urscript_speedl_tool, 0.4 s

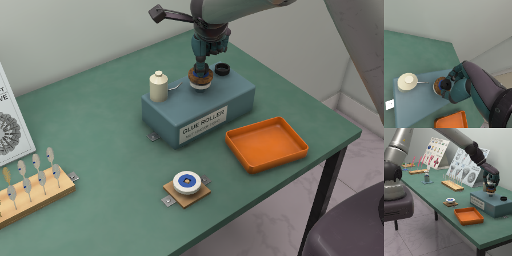R 46 649 934, 0 100 0, 8 0 100, 16, tips 15 26 124, 16 69 125, 6 45 63, -10 42 56, -22 41 51. Camera 791, 3 66 75, 100 -4 0

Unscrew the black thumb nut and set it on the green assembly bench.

speedl(in_tool([0.000, 0.000, 0.000, 0.00, -0.01, -0.59]), a=5)
rq_move(252)
set_thumb([0.000, 0.000, 0.000])
set_index([0.000, 0.000, 0.000])
set_middle([0.000, 0.000, 0.000])
set_ring([0.000, 0.000, 0.000])
set_little([0.000, 0.000, 0.000])
